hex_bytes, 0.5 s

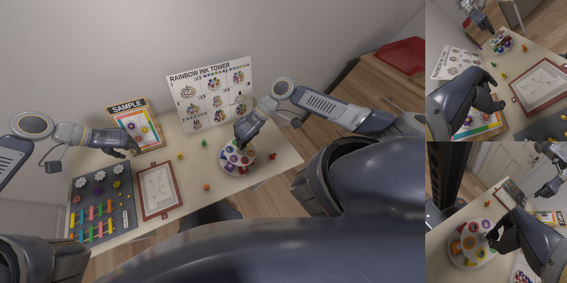R 124 500 277, -2 100 -1, -83 -2 -55, 13, tips 15 27 124, 15 65 125, 7 45 63, -10 43 56, -22 42 51. L -303 476 222, 5 100 2, -95 5 -31, 25, tips 16 -19 125, 15 -74 125, 6 -43 74, -10 -40 66, -22 -39 60. Base. Head -15 60. Camera 656, 0 87 50, 100 0 0

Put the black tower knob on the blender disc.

80583C8468048027E5FFF800800800800800800800800800800800800800800800498C9586081D7D0488BD2800800800800800800800800800800800800800800800800800800800800
